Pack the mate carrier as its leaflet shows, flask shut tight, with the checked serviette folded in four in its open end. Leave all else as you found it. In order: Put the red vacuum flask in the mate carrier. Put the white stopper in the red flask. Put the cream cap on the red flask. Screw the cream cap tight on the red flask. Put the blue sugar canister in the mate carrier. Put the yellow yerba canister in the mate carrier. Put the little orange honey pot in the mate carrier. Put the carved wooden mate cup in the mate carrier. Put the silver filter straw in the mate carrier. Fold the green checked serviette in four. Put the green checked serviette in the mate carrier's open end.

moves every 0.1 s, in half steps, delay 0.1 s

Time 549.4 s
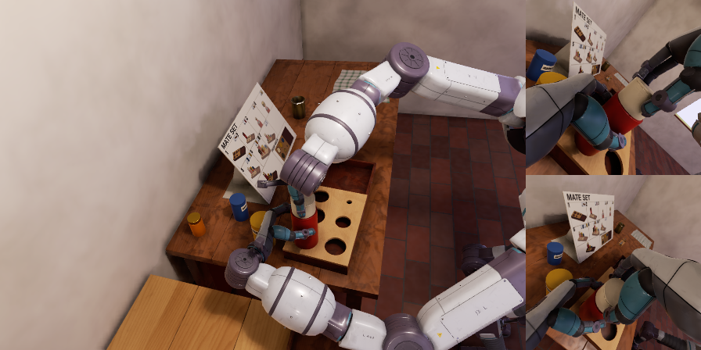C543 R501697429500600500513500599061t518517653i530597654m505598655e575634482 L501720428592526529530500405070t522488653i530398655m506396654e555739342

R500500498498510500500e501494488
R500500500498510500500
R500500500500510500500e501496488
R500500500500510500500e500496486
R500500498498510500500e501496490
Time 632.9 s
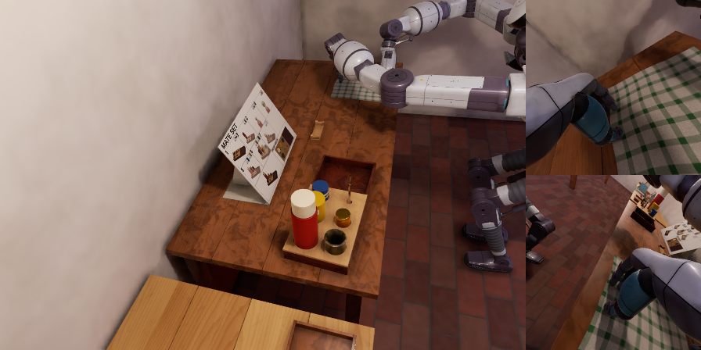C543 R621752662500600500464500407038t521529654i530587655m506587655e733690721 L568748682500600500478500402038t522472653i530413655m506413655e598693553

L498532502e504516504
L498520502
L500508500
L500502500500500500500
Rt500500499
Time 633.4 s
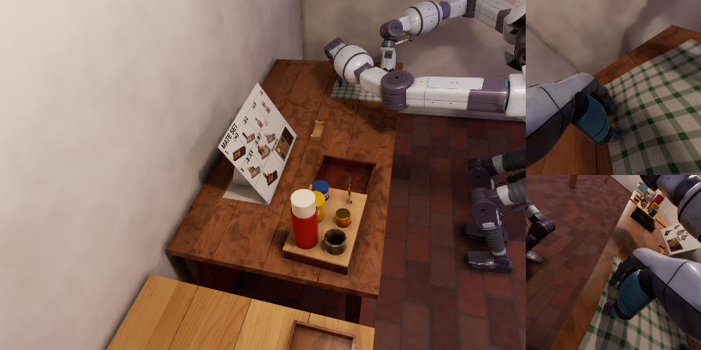C543 R621752661500600501464500407038t521529654i530587655m506587655e733690721 L568752682500600500477500403038t522472653i530413655m506413655e599695554

L500504500i500499500
Ri500501500
R500506500 L500506500
L498508500
Rt500500501m500501500 Li500499500
hold
R500508502i500499500m500498500 L500508500t500499500i500501500m500502500
Rt500503500i500496500m500495500 L500510500t500496500i500505500m500505500
Rt500505500
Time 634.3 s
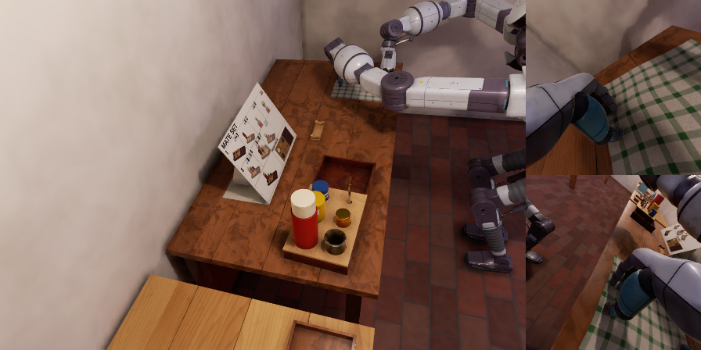C543 R621752661499600501464500407037t521529653i530587654m506587654e733690721 L568752682500600500477500403038t521471653i530413655m506413655e599695553

R498506500i500495500m500495500 Lt500496500i500505500m500505500
Rt500505500i500495500m500495500 Lt500496500i500505500m500505500
R498508500t500505500i500495500m500495500 Lt500496500i500505500m500505500
Rt500505500i500495500m500495500 L498508500t500496500i500505500m500505500
Rt500506500i500495500m500495500 Lt500496500i500505500m500505500
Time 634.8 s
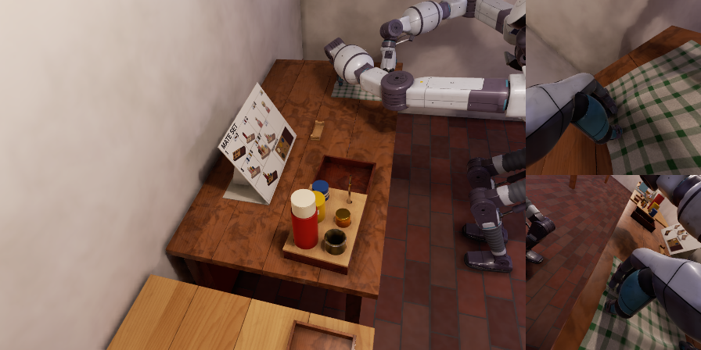C543 R621752661500600501464501407025t521533654i530579655m506578655e733690721 L568752682500600500477500403025t521467653i530421655m506422655e599695554

Rt501507500i500495500m500495500 L498510500t500495500i500505500m500505500
R498506500t500507499i500495500m500495500 Lt500495500i500505500m500505500
Rt500508499i500495500m500495500 Lt500495500i500506500m500505500
Rt500507499i500495500m500495500 Lt500495500i500506500m500505500
R500508502i500494500m500495500 Lt500494500i500506500m500505500
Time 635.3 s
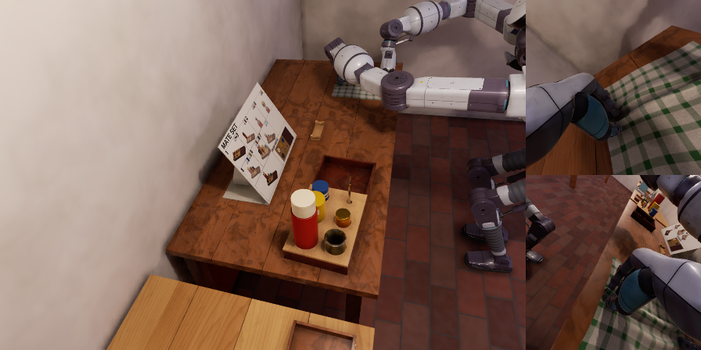C543 R621752661500600501464501407011t521540653i530573655m506571655e733690721 L568752682500600500478500403013t522462653i530428655m506429655e599695553

Rt500504500i500494500m500494500 Lt500494500i500506500m500505500
Rt500504500i500494500m500494500 Lt500494500i500506500m500506500
Rt500504500i500493499m500494499 L498510502t500493500i500507499m500506500
Rt500505500i500493499 Lt500493500
Rt500506500 Lt500492499
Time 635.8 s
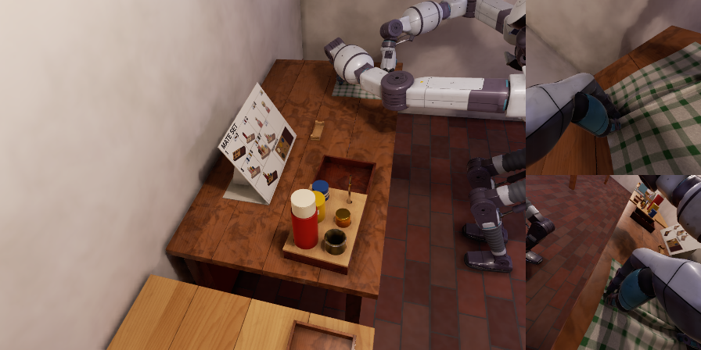C543 R621752661499600500464500407000t521545654i530565655m506563655e733690721 L568752682500600500478500403000t522456654i530436655m506438655e599695554

Rt501508498i500493498m501497499 Lt500495498
Rt502520493i499485494m501493497 Lt501483494i499510496m501504497
Rt504531487i498478490m501489495 Lt502472490i499518493m501507496
Rt504534486i498476489m501489494 Lt504464486i498523490m501509495
Rt504533486 Lt504465486i497522490
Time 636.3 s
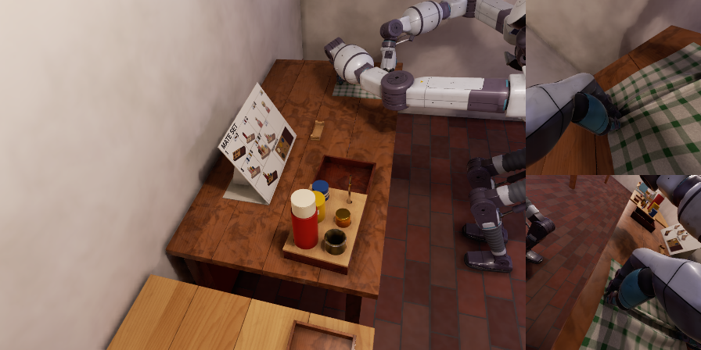C543 R621752661499600501464500407000t521547654i532563655m505560654e733690721 L568752682500600500477500403000t522453654i533438655m506442653e599695554

hold
L496508500
hold
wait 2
R498490502 L498492502
R496472502 L498472502
